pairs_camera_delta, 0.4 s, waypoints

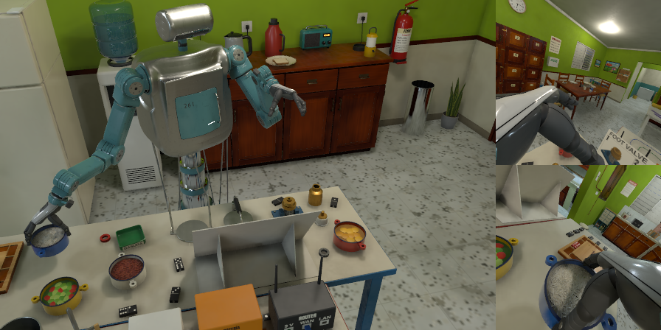R -712 263 1434, 8 92 38, -94 21 -29, 96, tips 15 -16 121, 22 113 119, 4 112 123. L 140 -192 1463, -6 89 -45, -97 5 23, 96, tips 15 12 123, 21 -106 124, 4 -106 125. Base. Camera 1097, -2 -84 -54

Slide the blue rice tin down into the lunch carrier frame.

R: position x=+80 y=-19 z=-25 rotation rx=-0.6 ry=-11.5 rz=-7.8 thumb thumb_x=-2 thumb_y=+30 thumb_z=+4 index index_x=-2 index_y=-29 index_z=+6 middle middle_x=+2 middle_y=-23 middle_z=+2 | L: position x=+1 y=+0 z=+0 | base forward=+0 left=+0 turn_left=+0.0
